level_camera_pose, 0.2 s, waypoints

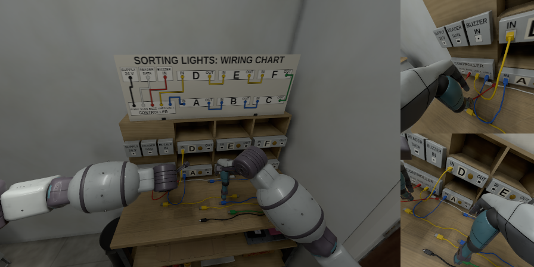R 91 526 486, -17 99 -2, -12 -1 99, 83, tips 21 -13 152, 22 125 154, 9 55 93. L -171 575 510, 11 96 24, 77 7 -64, 10, tips 21 -36 153, 24 -79 155, 9 -54 92. Base. Head 0 29. Camera 695, 0 48 88, 100 0 0
R523632371483599498488499599083t500500500i500500500m500500500 L457644378511596524577507436010t500500500i500500500m500500500 B500500500 E500500

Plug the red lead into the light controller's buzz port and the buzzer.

Ri499505498 L457646378511596525578507438010m500500499
